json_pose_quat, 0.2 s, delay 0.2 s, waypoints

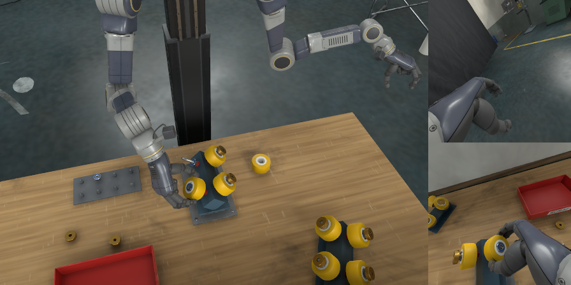R 524 -120 114, 0 71 -70, 84 -39 -39, 52, tips 15 12 124, 23 79 125, 6 79 125, -10 43 56, -22 42 51. L 266 698 80, 19 16 -97, -49 -84 -23, 62, tips 15 -8 124, 24 -85 125, 6 -85 125, -10 -40 67, -21 -39 59. Base. Camera 1009 -188 870, -63 16 -76, 26 97 0
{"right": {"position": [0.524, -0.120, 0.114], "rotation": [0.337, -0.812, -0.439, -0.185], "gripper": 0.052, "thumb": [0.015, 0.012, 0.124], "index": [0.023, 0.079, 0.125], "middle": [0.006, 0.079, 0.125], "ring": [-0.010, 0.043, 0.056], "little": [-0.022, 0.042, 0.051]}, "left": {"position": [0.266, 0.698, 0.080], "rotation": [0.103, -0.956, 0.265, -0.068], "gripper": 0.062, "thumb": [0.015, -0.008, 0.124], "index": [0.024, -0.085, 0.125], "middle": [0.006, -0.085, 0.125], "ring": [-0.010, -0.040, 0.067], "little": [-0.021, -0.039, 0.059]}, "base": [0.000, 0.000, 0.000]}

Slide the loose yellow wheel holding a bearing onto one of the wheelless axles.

{"right": {"position": [0.525, -0.118, 0.112], "rotation": [0.340, -0.810, -0.438, -0.188], "gripper": 0.037, "thumb": [0.017, 0.042, 0.117], "index": [0.021, 0.063, 0.122], "middle": [0.006, 0.064, 0.121], "ring": [-0.010, 0.041, 0.057], "little": [-0.021, 0.041, 0.051]}, "left": {"gripper": 0.061, "thumb": [0.015, -0.009, 0.124], "index": [0.024, -0.084, 0.125], "ring": [-0.010, -0.040, 0.066]}}
